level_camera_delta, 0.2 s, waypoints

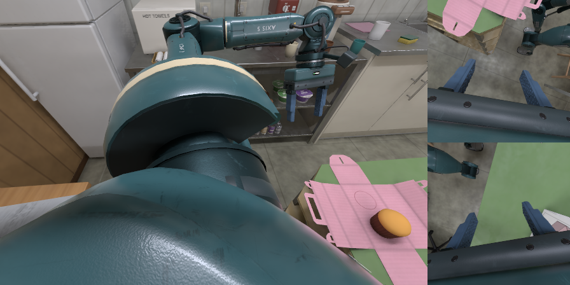R 385 286 -203, -10 99 14, 81 0 59, 77. L 252 307 374, 11 91 -41, -97 1 -26, 76. Base. Head 79 49. Camera 1329, 0 75 66, 100 0 0

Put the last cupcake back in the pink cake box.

L500500500 B500500500 E501500
